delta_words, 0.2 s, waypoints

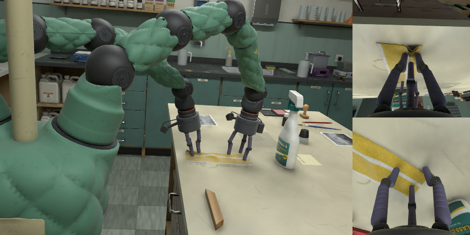R 270 481 1187, -12 99 4, 44 2 90, 58. L 102 480 1179, 26 96 6, -54 9 84, 21. Camera 498, 2 29 96, 100 -7 0

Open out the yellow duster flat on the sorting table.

R left 4 down 2 away 4 tipaway 0 close 1 L down 2 near 2 tipaway 0 close 4
